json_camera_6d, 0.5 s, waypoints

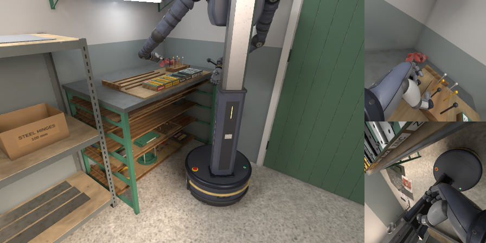R 238 -319 1521, -14 39 -91, -33 85 41, 45, tips 15 17 124, 21 77 125, 4 77 125, -12 78 122, -27 80 109. L -155 -537 1747, 88 23 42, 27 48 -84, 28, tips 16 -17 107, 16 -77 108, 6 -43 74, -10 -41 66, -21 -39 59. Base. Camera 1314, 1 -89 -46
{"right": {"position": [0.238, -0.319, 1.521], "rotation": [-0.932, -0.363, -0.007, -0.333, 0.848, 0.413], "gripper": 0.045, "thumb": [0.015, 0.017, 0.124], "index": [0.021, 0.077, 0.125], "middle": [0.004, 0.077, 0.125], "ring": [-0.012, 0.078, 0.122], "little": [-0.027, 0.080, 0.109]}, "left": {"position": [-0.155, -0.537, 1.747], "rotation": [0.392, -0.848, -0.356, 0.269, 0.476, -0.837], "gripper": 0.028, "thumb": [0.016, -0.017, 0.107], "index": [0.016, -0.077, 0.108], "middle": [0.006, -0.043, 0.074], "ring": [-0.010, -0.041, 0.066], "little": [-0.021, -0.039, 0.059]}, "base": [0.000, 0.000, 0.000]}

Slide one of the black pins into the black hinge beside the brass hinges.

{"right": {"position": [0.238, -0.319, 1.521], "rotation": [-0.932, -0.363, -0.007, -0.333, 0.848, 0.412], "gripper": 0.045, "thumb": [0.015, 0.016, 0.124], "index": [0.021, 0.078, 0.126], "middle": [0.004, 0.076, 0.125], "ring": [-0.012, 0.077, 0.122], "little": [-0.027, 0.080, 0.109]}, "left": {"position": [-0.114, -0.515, 1.751], "rotation": [0.107, -0.900, -0.422, 0.396, 0.428, -0.812], "gripper": 0.028, "thumb": [0.016, -0.017, 0.106], "index": [0.016, -0.077, 0.108], "middle": [0.006, -0.043, 0.074], "ring": [-0.010, -0.041, 0.066], "little": [-0.021, -0.039, 0.059]}, "base": [0.000, 0.000, 0.000]}
